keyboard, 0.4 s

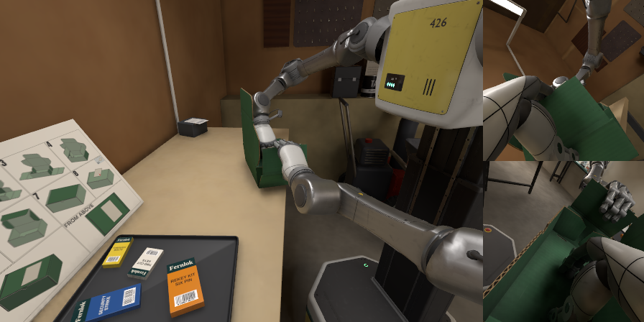R 91 395 803, 0 100 -1, 16 -1 -99, 60, tips 12 10 134, 25 87 136, 6 86 135, -12 90 131. L 120 320 648, -15 58 80, 10 82 -57, 62, tips 12 -8 134, 25 -91 134, 6 -82 135, -11 -85 131. Camera 1263, -2 43 90, 100 4 0

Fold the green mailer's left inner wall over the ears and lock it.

R> x1 thumb 0 1 0 index 1 2 0 middle 0 3 -1 L> a1 f2 w8 k6 l1 x14 thumb 1 -9 -2 index 0 5 0 middle 0 2 -1
